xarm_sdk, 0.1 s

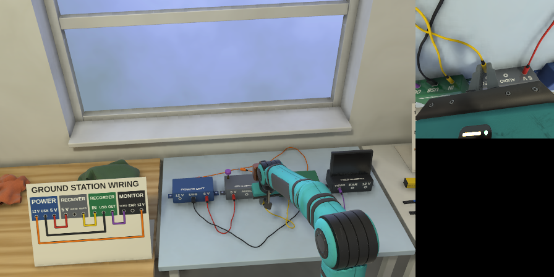R 593 381 53, 28 18 -94, -55 83 0, 10. Camera -576 39 1253, 72 36 -59, 42 -91 -3
arm.set_servo_cartesian([593.4, 381.3, 53.2, -180.0, 19.5, -146.5])
arm.set_gripper_position(76)

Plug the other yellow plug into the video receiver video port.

arm.set_servo_cartesian([608.5, 391.6, 41.9, -180.0, 19.9, -152.2])
arm.set_gripper_position(3)
